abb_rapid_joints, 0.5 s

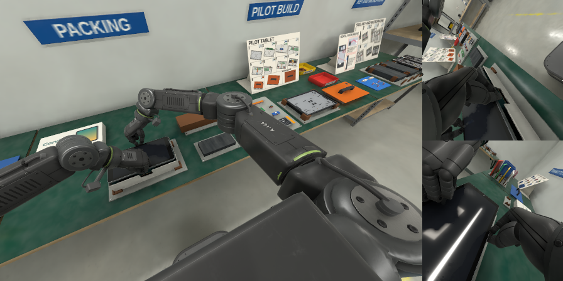R joints 81 7 -90 55 118 -59 -51, 568 82 69, -10 7 -99, 3 100 7, 0, tips 11 35 104, 14 44 106, 5 37 57, -8 34 51, -18 34 46. L joints 76 50 -86 117 88 -54 -31, 439 85 68, 15 5 -99, 3 100 6, 0, tips 17 -36 105, 15 -44 106, 6 -37 59, -8 -35 51, -18 -33 46. Torso joints 678. Base. Camera 124 -31 523, 57 -27 -77, -43 -91 0
T_ROB_R: MoveAbsJ [81.2,7.5,-89.8,54.6,118.0,-58.9,-50.6], vmax, fine, tool0;
T_ROB_R: g_MoveTo 0.0;
T_ROB_R: Set_thumb [11.0,35.0,104.0];
T_ROB_R: Set_index [13.7,44.4,105.7];
T_ROB_R: Set_middle [5.0,36.8,57.3];
T_ROB_R: Set_ring [-7.9,34.4,51.0];
T_ROB_R: Set_little [-18.0,33.7,46.3];
T_ROB_L: MoveAbsJ [76.2,50.0,-86.3,116.8,87.9,-54.3,-31.0], vmax, fine, tool0;
T_ROB_L: g_MoveTo 0.0;
T_ROB_L: Set_thumb [17.2,-35.9,105.2];
T_ROB_L: Set_index [15.0,-44.2,105.8];
T_ROB_L: Set_middle [5.7,-37.2,58.6];
T_ROB_L: Set_ring [-8.0,-34.9,51.4];
T_ROB_L: Set_little [-18.0,-33.2,46.3];
Set_torso [678.5];
Set_base [0.0,0.0,0.0];

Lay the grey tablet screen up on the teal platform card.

T_ROB_R: MoveAbsJ [80.9,7.9,-89.9,55.7,118.0,-58.7,-50.3], vmax, fine, tool0;
T_ROB_R: Set_thumb [13.3,37.4,103.0];
T_ROB_R: Set_index [15.0,37.8,103.2];
T_ROB_R: Set_middle [5.0,36.8,57.2];
T_ROB_R: Set_ring [-8.0,34.5,50.9];
T_ROB_R: Set_little [-17.5,33.5,47.0];
T_ROB_L: MoveAbsJ [76.1,49.6,-86.5,116.2,86.7,-53.9,-30.6], vmax, fine, tool0;
T_ROB_L: Set_thumb [13.3,-41.8,103.2];
T_ROB_L: Set_index [15.2,-37.5,103.5];
T_ROB_L: Set_middle [5.7,-37.3,58.6];
T_ROB_L: Set_ring [-8.0,-34.9,51.3];
T_ROB_L: Set_little [-17.9,-33.2,46.2];
